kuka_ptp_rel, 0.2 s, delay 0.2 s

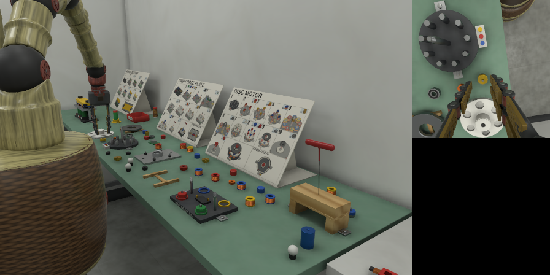R joints -68 39 26 71 0 43 -22, 287 635 63, 0 1 -100, -100 1 0, 40. Torso joints 256. Base. Camera 98 -934 449, 40 87 -28, 91 -42 -1

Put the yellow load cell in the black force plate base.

PTP_REL {A1 -0.13, A2 0.66, A3 0.33, A4 -0.20, A5 0.00, A6 -0.78, A7 0.12}
